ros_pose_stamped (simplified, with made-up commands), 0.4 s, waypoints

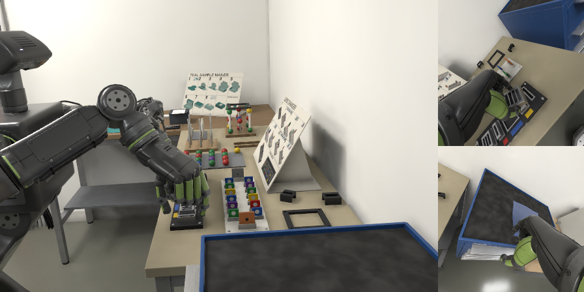R 492 -400 241, 1 1 -100, 93 -36 0, 36, tips 15 12 124, 15 81 125, 7 44 74, -10 40 66, -21 39 60. L 450 13 101, 0 -1 -100, -94 34 0, 24, tips 15 -18 124, 16 -71 125, 6 -44 64, -10 -41 57, -22 -41 52. Base. Camera 557 -1056 558, 1 96 -29, 100 -3 -6
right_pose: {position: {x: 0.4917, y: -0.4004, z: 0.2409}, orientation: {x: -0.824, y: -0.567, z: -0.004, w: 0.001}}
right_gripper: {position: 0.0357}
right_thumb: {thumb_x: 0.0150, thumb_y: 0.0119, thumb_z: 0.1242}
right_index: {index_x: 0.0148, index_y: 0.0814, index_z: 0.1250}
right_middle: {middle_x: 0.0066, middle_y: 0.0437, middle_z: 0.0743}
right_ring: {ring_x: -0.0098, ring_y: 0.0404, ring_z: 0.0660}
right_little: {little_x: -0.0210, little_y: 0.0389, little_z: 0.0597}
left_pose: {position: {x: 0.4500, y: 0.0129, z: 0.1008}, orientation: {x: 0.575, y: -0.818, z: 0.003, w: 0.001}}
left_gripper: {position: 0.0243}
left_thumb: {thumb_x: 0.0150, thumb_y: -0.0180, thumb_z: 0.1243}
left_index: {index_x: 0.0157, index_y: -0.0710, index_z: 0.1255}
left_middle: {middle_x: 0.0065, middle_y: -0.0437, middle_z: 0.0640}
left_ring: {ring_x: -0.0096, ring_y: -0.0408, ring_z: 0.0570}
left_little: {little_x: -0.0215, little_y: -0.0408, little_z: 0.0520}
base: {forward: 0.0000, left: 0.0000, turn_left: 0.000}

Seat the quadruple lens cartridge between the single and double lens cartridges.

right_pose: {position: {x: 0.4918, y: -0.4002, z: 0.2406}, orientation: {x: -0.824, y: -0.567, z: -0.004, w: 0.001}}
right_gripper: {position: 0.0358}
right_thumb: {thumb_x: 0.0145, thumb_y: 0.0122, thumb_z: 0.1242}
right_index: {index_x: 0.0148, index_y: 0.0812, index_z: 0.1249}
right_middle: {middle_x: 0.0067, middle_y: 0.0438, middle_z: 0.0736}
right_ring: {ring_x: -0.0099, ring_y: 0.0406, ring_z: 0.0659}
right_little: {little_x: -0.0206, little_y: 0.0388, little_z: 0.0599}
left_pose: {position: {x: 0.4590, y: 0.0840, z: 0.0915}, orientation: {x: 0.678, y: -0.735, z: 0.000, w: -0.002}}
left_gripper: {position: 0.0094}
left_thumb: {thumb_x: 0.0168, thumb_y: -0.0401, thumb_z: 0.1194}
left_index: {index_x: 0.0183, index_y: -0.0488, index_z: 0.1193}
left_middle: {middle_x: 0.0065, middle_y: -0.0447, middle_z: 0.0625}
left_ring: {ring_x: -0.0106, ring_y: -0.0424, ring_z: 0.0556}
left_little: {little_x: -0.0213, little_y: -0.0412, little_z: 0.0517}
base: {forward: 0.0000, left: 0.0000, turn_left: -0.001}
